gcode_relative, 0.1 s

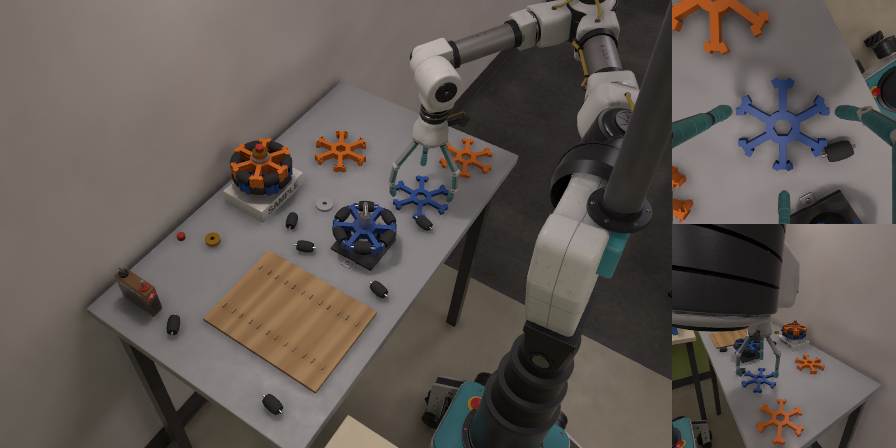R 408 -261 855, 1 2 -100, -42 91 1, 135, tips 0 -74 200, 64 37 200, -64 37 200. Base. Camera 15 735 1931, 35 -55 -76, -84 -54 0

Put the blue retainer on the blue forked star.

G91 G1 X-0.5 Y-0.6 Z0.0 A0.0 B0.0 C0.0 S162.3
M100 (thumb) 0.0 -4.6 0.0
M100 (index) 3.9 1.5 0.1
M100 (middle) -4.0 2.1 0.1
